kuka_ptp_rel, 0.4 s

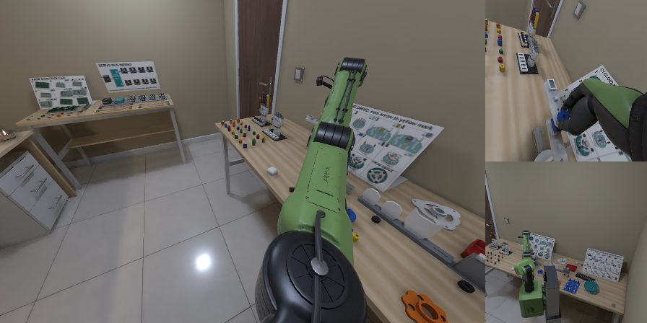R joints 94 87 35 -93 -6, 122 -842 239, 0 8 -100, 14 -99 -8, 15, tips 14 30 125, 21 62 126, 6 59 124, -11 43 56. Torso joints 527. Base. Head -60 35. Camera 94 -77 500, 41 -71 -57, -87 -50 0

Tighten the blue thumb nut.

GRIP(20.2)
SET_thumb({thumb_x -10.8, thumb_y -37.9, thumb_z 15.8})
SET_index({index_x 1.0, index_y 23.6, index_z 7.8})
SET_middle({middle_x 0.8, middle_y 14.5, middle_z 5.8})
